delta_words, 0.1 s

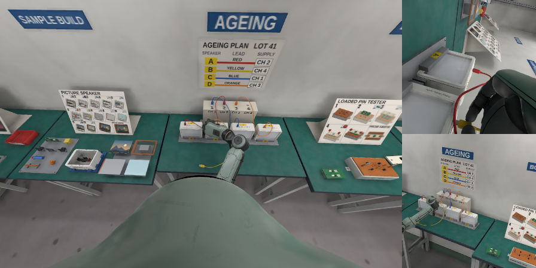R 65 657 547, -1 40 92, -100 -9 2, 0, tips 22 40 129, 25 67 132, 8 53 81, -13 50 72. Base. Camera 1575, 0 81 58, 100 0 0

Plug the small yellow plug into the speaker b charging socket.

R down 1 close 1t501503498i500498498m500500500r500500500
